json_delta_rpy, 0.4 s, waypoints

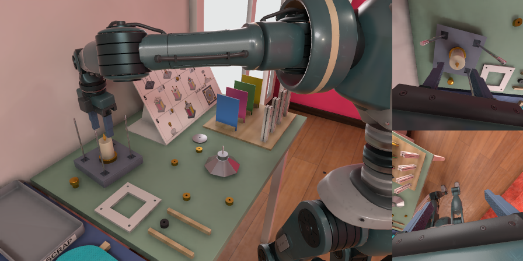R 357 -215 383, 0 0 -100, 0 -100 0, 110. L 308 655 131, 0 0 -100, -74 -68 0, 56. Base. Camera -458 493 614, 82 -12 -55, -15 -99 0

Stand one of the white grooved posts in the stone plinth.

{"right": {"position": {"x": -0.1, "y": -0.1, "z": 0.0}}, "left": {"position": {"x": -4.7, "y": -6.1, "z": 51.9}, "rotation": {"roll": 0.0, "pitch": 0.1, "yaw": 0.0}}, "base": {"forward": 0.0, "left": 0.1, "turn_left": 0.0}}
